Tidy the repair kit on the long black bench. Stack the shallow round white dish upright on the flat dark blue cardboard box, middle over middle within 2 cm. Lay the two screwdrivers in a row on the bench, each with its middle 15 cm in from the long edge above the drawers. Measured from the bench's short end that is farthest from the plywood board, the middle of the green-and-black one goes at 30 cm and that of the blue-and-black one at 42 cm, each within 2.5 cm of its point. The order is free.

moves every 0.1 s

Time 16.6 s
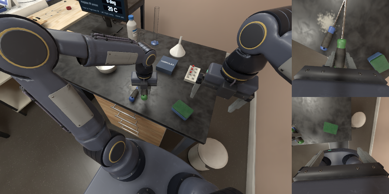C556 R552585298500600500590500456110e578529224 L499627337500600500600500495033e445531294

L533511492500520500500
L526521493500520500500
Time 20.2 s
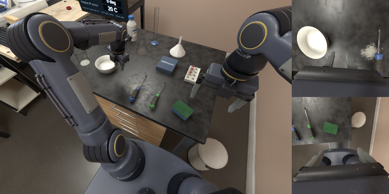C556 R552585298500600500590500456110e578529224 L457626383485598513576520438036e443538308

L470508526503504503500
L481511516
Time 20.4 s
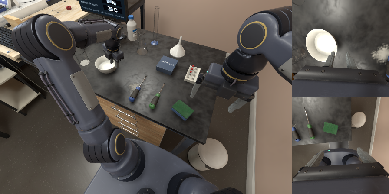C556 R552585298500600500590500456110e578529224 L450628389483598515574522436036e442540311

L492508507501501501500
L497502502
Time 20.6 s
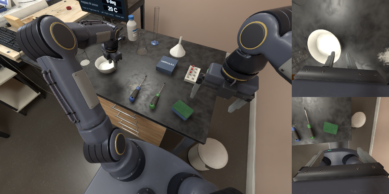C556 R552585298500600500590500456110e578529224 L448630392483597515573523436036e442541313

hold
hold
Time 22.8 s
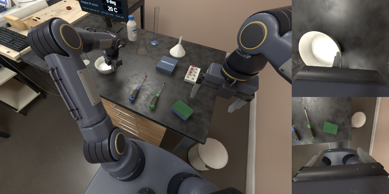C556 R552585298500600500590500456110e578529224 L446642393483597516573523436003e442545318

L500494498
L500485498500501500500
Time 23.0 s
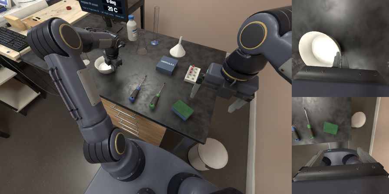C556 R552585298500600500590500456110e578529224 L446640393483597515573523436003e442545318

L504474499501504500500
L511468499501508500500
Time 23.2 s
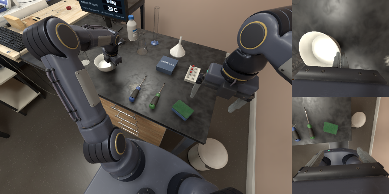C556 R552585298500600500590500456110e578529224 L447635393483597517571524433003e442543315

L515468499500509500500
L516474499500508500500
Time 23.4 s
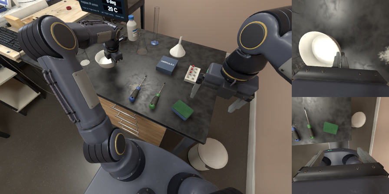C556 R552585298500600500590500456110e578529224 L451629393484597517566523429003e442541313

L512484499500506500500
L506492498
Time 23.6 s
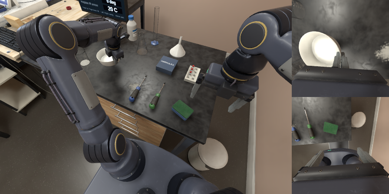C556 R552585298500600500590500456110e578529224 L453626393485597518563523426003e442540312

hold
hold
hold
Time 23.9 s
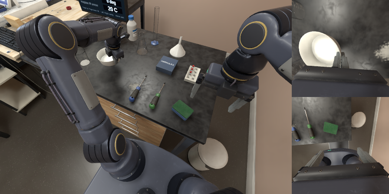C556 R552585298500600500590500456110e578529224 L453626393485597518563523426003e442540312

L513499499500503500500
L528498498500506500500
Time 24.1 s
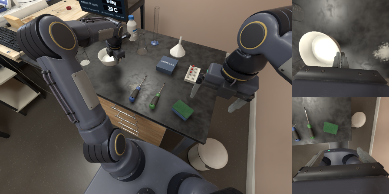C556 R552585298500600500590500456110e579529224 L456626393486597518561523424003e443540312

L543498497501509501500
L551498496501511501500
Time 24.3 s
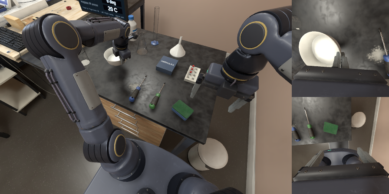C556 R552585298500600500590500456110e578529224 L465626393486597520556524421003e445540313

L555498496500512500500
L557497496500512499500
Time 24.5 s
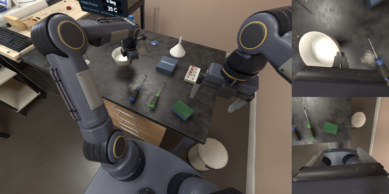C556 R552585298500600500590500456110e578529224 L477625392488597521549524416003e448541315

L556497496500512500500
L557498496500512500500
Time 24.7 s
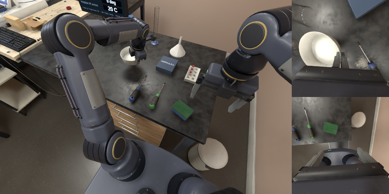C556 R552585298500600500590500456110e578529224 L489625392490597521541524412003e451542317

L557498497500512500500
L555498496500512500500e520509516
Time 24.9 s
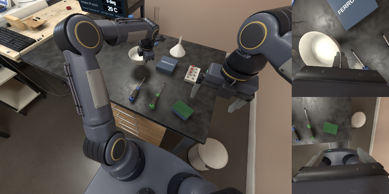C556 R552585298500600500590500456110e578529224 L500625391492597522534523409003e456543320

L557497496501513499500e523511516
L556498496501513499500
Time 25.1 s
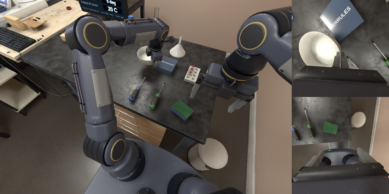C556 R552585298500600500590500456110e578528224 L512625391494597523526523406003e460545323

L557498496501513500500
L555500496500512500500
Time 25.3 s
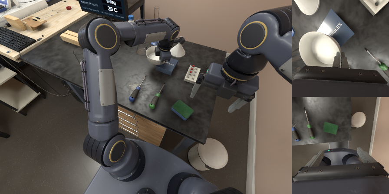C556 R552585298500600500590500456110e578529224 L523624390496597523517524404003e466547326

L546509497500511500500
L534518498500509500500
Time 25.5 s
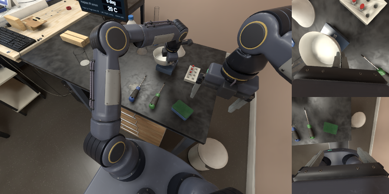C556 R552585298500600500590500456110e578529224 L532627390498597523509523403003e472550329

L519520498501506499500
L506516499501502499500
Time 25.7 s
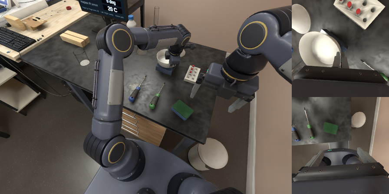C556 R552585298500600500590500456110e578529224 L536631389499597524506524403003e475553330

L500509499
L499503499
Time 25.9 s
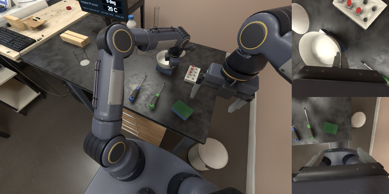C556 R552585298500600500590500456110e578529224 L536633390499597524506524403003e476553331

hold
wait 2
L500499499500500500527
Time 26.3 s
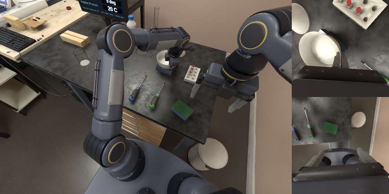C556 R552585298500600500590500456110e578529224 L536633390499597524506524403003e476553331

hold
hold
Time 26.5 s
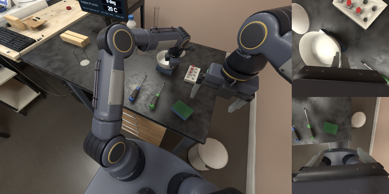C556 R552585298500600500590500456110e578529224 L536633390499597524506524403015e476553331

hold
hold
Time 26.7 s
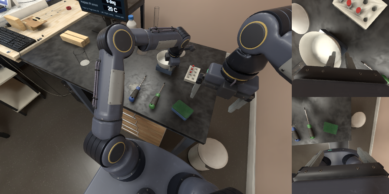C556 R552585298500600500590500456110e578529224 L536633390499597524506524403030e476553331

hold
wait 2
L499489496
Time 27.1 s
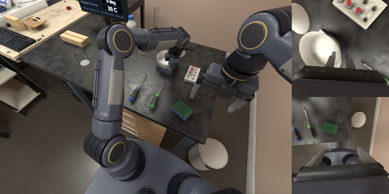C556 R552585298500600500590500456110e578529224 L536633390499597524506524403030e476553331

L499476493
L500463489
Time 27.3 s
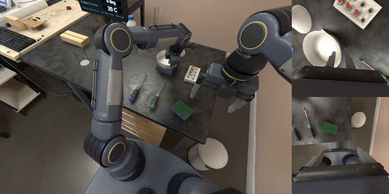C556 R552585298500600500590500456110e578529224 L535627388499597524506524403030e475551329

L499456485
L497454481
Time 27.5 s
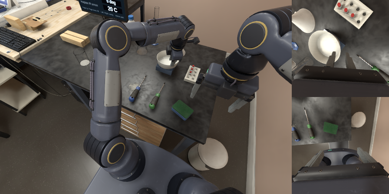C556 R552585298500600500590500456110e578529224 L535617385499597524506524403030e474548326

L495457478
L494466479
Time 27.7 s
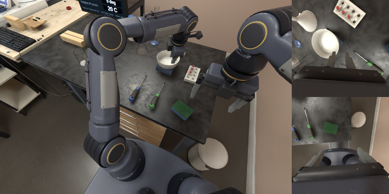C556 R552585298500600500590500456110e578529224 L534609381499597524506524403030e471545322

L494477483
L496489490
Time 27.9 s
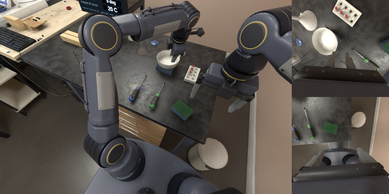C556 R552585298500600500590500456110e578529224 L533605378499597524506524403030e470542320

hold
L500499499
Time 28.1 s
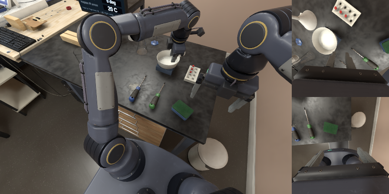C556 R552585298500600500590500456110e578529224 L533605377499597524506524403030e469542319

hold
hold
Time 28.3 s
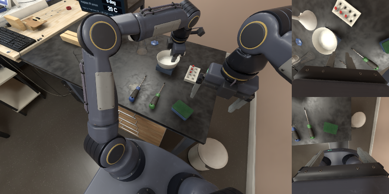C556 R552585298500600500590500456110e578529224 L533605377499597524506524403030e469542319

hold
hold
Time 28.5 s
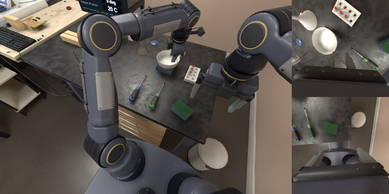C556 R552585298500600500590500456110e578529224 L533605377499597524506524403030e469542319

hold
hold
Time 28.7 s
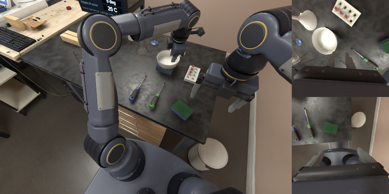C556 R552585298500600500590500456110e578529224 L533605377499597524506524403030e469542319

hold
hold
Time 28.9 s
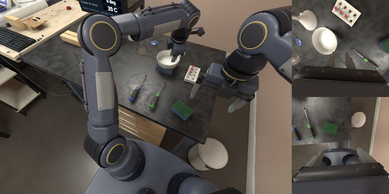C556 R552585298500600500590500456110e578529224 L533605377499597524506524403030e469542319

done
